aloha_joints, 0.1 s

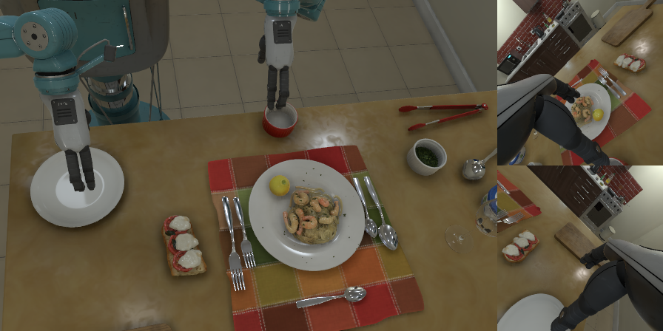R joints 105 11 -76 86 -119 95 -110, 555 -4 227, 0 0 -100, 100 0 0, 96, tips 15 -12 123, 21 106 124, 4 106 125. L joints 68 65 -17 120 73 -108 37, 441 357 256, 0 0 -100, -100 0 0, 96, tips 15 12 123, 21 -106 124, 4 -106 125. Torso joints 305. Camera 960 116 922, -44 21 -87, 20 97 14
[1.179, 1.128, -0.305, 2.098, 1.276, -1.884, 0.637, 1.00, 0.015, 0.012, 0.123, 0.021, -0.106, 0.124, 0.004, -0.106, 0.125, 1.838, 0.199, -1.327, 1.509, -2.076, 1.659, -1.916, 1.00, 0.015, -0.012, 0.123, 0.021, 0.106, 0.124, 0.004, 0.106, 0.125, 0.305]

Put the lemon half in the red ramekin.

[1.179, 1.128, -0.305, 2.098, 1.276, -1.884, 0.637, 1.00, 0.015, 0.012, 0.123, 0.021, -0.106, 0.124, 0.004, -0.106, 0.125, 1.838, 0.199, -1.327, 1.509, -2.076, 1.659, -1.916, 1.00, 0.015, -0.012, 0.123, 0.021, 0.106, 0.124, 0.004, 0.106, 0.125, 0.305]
